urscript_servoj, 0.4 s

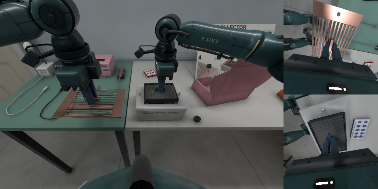R joints 100 25 -88 91 -81 96 -23, 468 -74 115, -1 0 -100, 100 1 -1, 5. L joints 108 44 -84 119 110 -100 -13, 360 149 161, 0 0 -100, 100 1 0, 11. Torso joints 244. Base. Head 0 42. Camera 113 0 399, 74 0 -67, 0 -100 0
servoj([1.7396, 0.4327, -1.5326, 1.5964, -1.4109, 1.6815, -0.4030]) # right
rq_move(244) # right
servoj([1.8797, 0.7731, -1.4688, 2.0713, 1.9207, -1.7382, -0.2249]) # left
rq_move(229) # left
set_torso([0.244])
set_base([0.000, 0.000, 0.0000])
set_head([-0.0003, 0.7341])

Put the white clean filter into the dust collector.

servoj([1.7349, 0.4329, -1.5346, 1.6016, -1.4144, 1.6766, -0.3990]) # right
rq_move(255) # right
rq_move(255) # left
set_base([0.000, 0.000, -0.0001])
set_head([0.0009, 0.7343])
